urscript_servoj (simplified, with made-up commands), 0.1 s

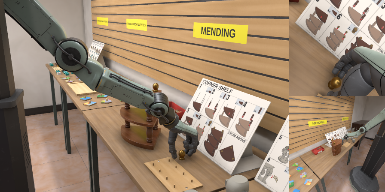R joints 91 34 30 22 -30 -34, 120 -655 28, 0 0 -100, 28 -96 0, 45, tips 19 23 148, 31 88 150, 8 88 150, -13 48 80. Torso joints 808. Base. Camera -854 -305 576, 94 -19 -29, -20 -98 0
servoj([1.5961, 0.5853, 0.5184, 0.3850, -0.5153, -0.5898])
rq_move(154)
set_thumb([0.019, 0.023, 0.148])
set_index([0.031, 0.088, 0.150])
set_middle([0.008, 0.088, 0.150])
set_ring([-0.013, 0.048, 0.080])
set_torso([0.808])
set_base([0.000, 0.000, 0.0000])

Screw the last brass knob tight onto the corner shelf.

servoj([1.5961, 0.5860, 0.5175, 0.3851, -0.5149, -0.5901])
rq_move(157)
set_thumb([0.019, 0.025, 0.149])
set_index([0.031, 0.085, 0.150])
set_middle([0.008, 0.086, 0.150])
